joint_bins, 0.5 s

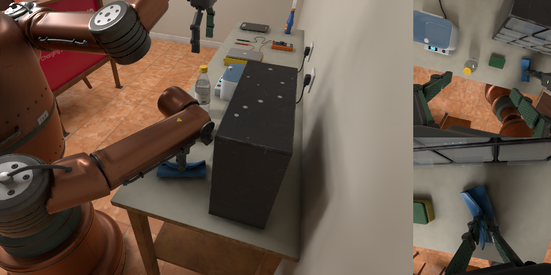R joints 85 13 -68 60 -95 81 -135, 561 174 837, -6 18 -98, 28 -94 -19, 13. L joints 107 3 83 105 76 114 89, 531 466 1121, 0 0 -100, 0 -100 0, 138. Torso joints 338. Camera 776 -331 1434, -20 73 -66, 96 29 4

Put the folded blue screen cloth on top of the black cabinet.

148 119 122 120 127 148 137 115 128 128 128 128 128 128 128 255 128
